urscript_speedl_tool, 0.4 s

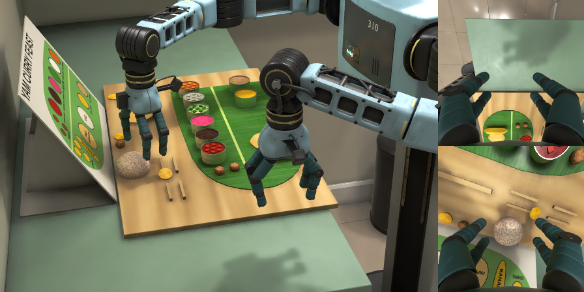R -182 767 1323, -2 100 -2, 51 -1 -86, 78, tips 19 -47 131, 19 47 131, -19 47 131, -19 -47 131. L 88 714 1050, 0 100 -1, -98 0 -20, 69, tips 18 43 131, 19 -43 131, -19 -43 131, -19 42 131. Base. Camera 843, -2 51 86, 100 3 0

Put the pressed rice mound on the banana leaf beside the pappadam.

speedl(in_tool([-0.042, -0.006, 0.005, 0.01, -0.05, 0.10]), a=5) # right
rq_move(78) # right
set_thumb([0.000, 0.000, 0.000]) # right
set_index([0.000, 0.000, 0.000]) # right
set_middle([0.000, 0.000, 0.000]) # right
set_ring([0.000, 0.000, 0.000]) # right
speedl(in_tool([0.001, 0.000, 0.000, 0.00, 0.00, 0.00]), a=5) # left
rq_move(96) # left
set_thumb([0.000, 0.000, 0.000]) # left
set_index([0.000, 0.000, 0.000]) # left
set_middle([0.000, 0.000, 0.000]) # left
set_ring([0.000, 0.000, 0.000]) # left
set_base([0.000, 0.000, 0.000])
